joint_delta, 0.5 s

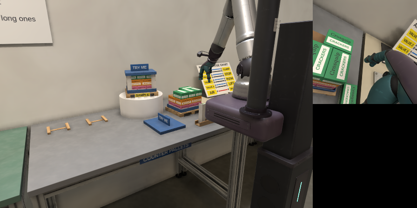R joints 27 28 -3 103 35 15 -44, 548 -232 1045, 0 0 -100, 96 -29 0, 96, tips 15 -12 123, 24 106 124, 6 107 126, -10 40 66, -22 39 60. Torso joints 758. Base. Camera -390 695 1275, 82 -48 -29, -51 -86 -3

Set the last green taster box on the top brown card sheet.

R610522598474515541365479t500514502i500486501m500486500r500499500l500500500
